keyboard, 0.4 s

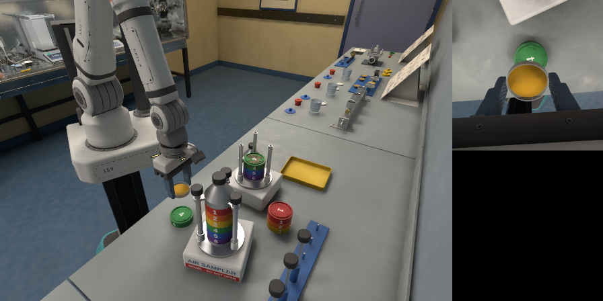R -132 487 541, 0 100 1, -57 0 -82, 54. Base. Camera 613, 0 56 83, 100 0 0

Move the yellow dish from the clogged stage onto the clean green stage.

> a2 f49 s1 x4
